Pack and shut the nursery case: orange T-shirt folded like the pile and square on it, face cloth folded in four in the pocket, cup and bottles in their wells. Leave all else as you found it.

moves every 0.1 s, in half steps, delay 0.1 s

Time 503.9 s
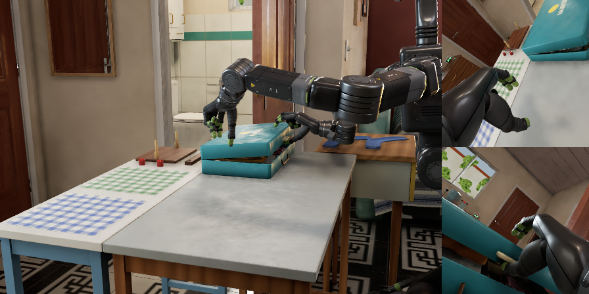C513 R556589686420552530451415518057t515511625i524583625m507583625r490541565l479539559e625566742 L503573591495599509544511411067t515494624i523412626m506412625r490460566l479461559e579538525

R502508502t500501499e510516499
R502508502e508512497
R502510502e508510497
R504510502t500501500
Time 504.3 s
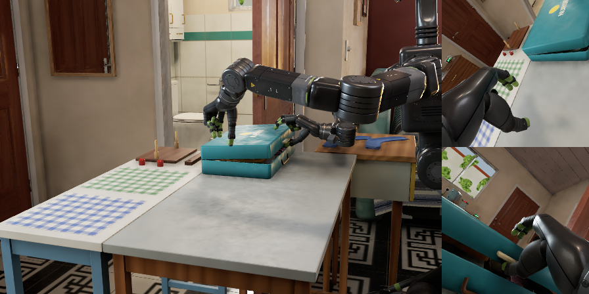C513 R556591686420552530451415518057t515511624i524583625m507583625r490541565l479539559e628570742 L503573591495599509544511411067t515494624i523412626m506412625r490460566l479461559e579538525

R504510502
R504508502
R502506502
R502506502t500501500
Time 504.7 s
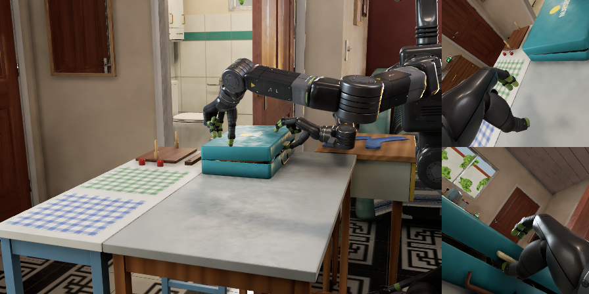C513 R557594686420552530451415518057t515511624i524583625m507583625r490541565l479539559e629571741 L503573591495599509544511411067t515494624i523412626m506412625r490460566l479461559e579538525

R502504500
R504504500
R504504500
R504504500
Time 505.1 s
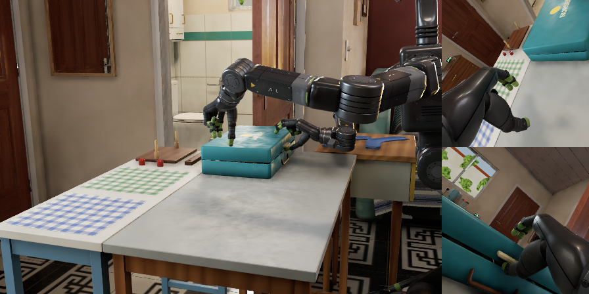C513 R557595686420552530451415518057t515511624i524583625m507583625r490541565l479539559e629572741 L503573591495599509544511411067t515494624i523412626m506412625r490460566l479461559e579538525

hold
hold
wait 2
R502500502500500498500
R502502502498500496500t500500501
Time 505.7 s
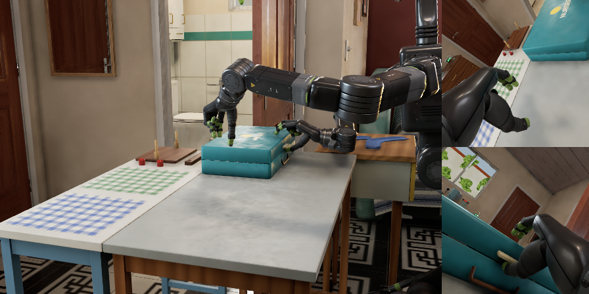C513 R557596685420552530451415518057t515511624i524583625m507583625r490541565l479539559e629572741 L503573591495599509544511411067t515494624i523412626m506412625r490460566l479461559e579538525

R500502502497500494500
R502502500497498492500
R502502500497498492500t500500499
R502502500497500492500t500500499
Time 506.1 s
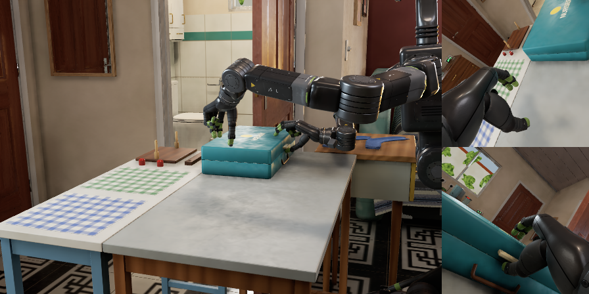C513 R557597685423557528446418519057t515511625i524583625m507583625r490541565l479539559e629572742 L503573591495599509544511411067t515494624i523412626m506412625r490460566l479461559e579538525

R500500502497500490500
R500500502497500490500
R500500504497500492500
R502502502
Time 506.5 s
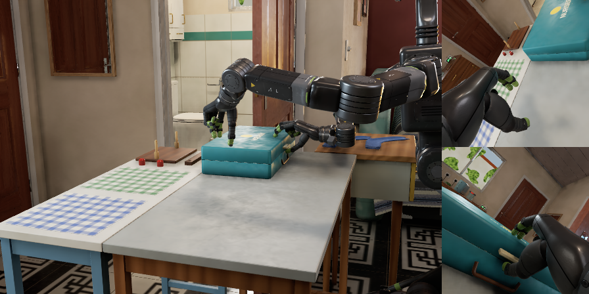C513 R557598685426562527442421521057t515511624i524583625m507583625r490541565l479539559e629571742 L503573591495599509544511411067t515494624i523412626m506412625r490460566l479461559e579538525

R502502502498500498500
R502502502498500498500
hold
R502502502500500496500
